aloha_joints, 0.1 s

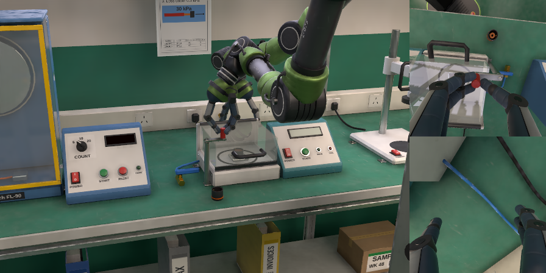R joints 18 38 40 -13 -115 -19, 567 -399 96, 0 0 -100, 100 0 0, 126, tips 0 -75 146, 12 74 147, -12 74 147. L joints -45 16 88 -41 -101 -99, 471 -68 178, 0 0 -100, 71 71 0, 6, tips 0 12 144, 12 -11 145, -12 -11 145. Torso joints 813. Camera -148 1103 636, 47 -81 -34, -87 -50 0
[-0.785, 0.279, 1.537, -0.716, -1.759, -1.735, 0.05, 0.000, 0.012, 0.144, 0.012, -0.011, 0.145, -0.012, -0.011, 0.145, 0.309, 0.658, 0.692, -0.219, -2.015, -0.335, 1.00, 0.000, -0.075, 0.146, 0.012, 0.074, 0.147, -0.012, 0.074, 0.147, 0.813]

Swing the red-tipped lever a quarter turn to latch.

[-0.784, 0.286, 1.527, -0.714, -1.751, -1.732, 0.03, 0.000, 0.011, 0.144, 0.012, -0.010, 0.145, -0.012, -0.012, 0.146, 0.310, 0.666, 0.677, -0.218, -2.009, -0.334, 1.00, 0.000, -0.075, 0.146, 0.012, 0.074, 0.147, -0.012, 0.074, 0.147, 0.812]
